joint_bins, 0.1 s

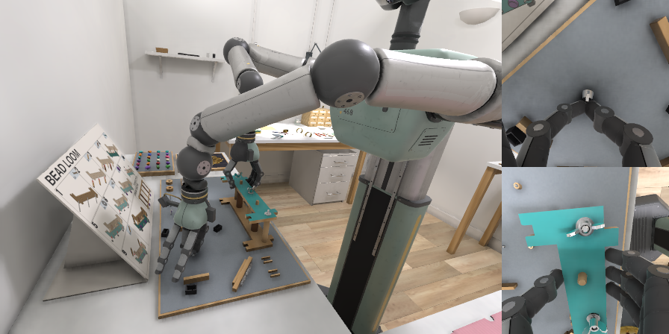R joints 107 41 -117 128 -69 1 -1, 406 -182 111, 0 1 -100, -100 8 0, 47, tips 0 -34 145, 23 31 146, 0 31 147, -23 31 147. L joints 96 -7 -129 60 -56 24 -156, 605 -16 31, 0 0 -100, -75 -66 0, 0, tips 0 8 145, 23 -98 133, 0 -6 147, -23 -99 132. Torso joints 755. Camera 720 465 456, -43 -82 -37, -90 43 9

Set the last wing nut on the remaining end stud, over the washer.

128 128 128 128 128 128 128 122 128 127 128 128 129 128 128 129 128 128 129 128 128 128 128 129 128 128 128 0 128 128 128 128 129 129 128 128 128 128 128 128 128
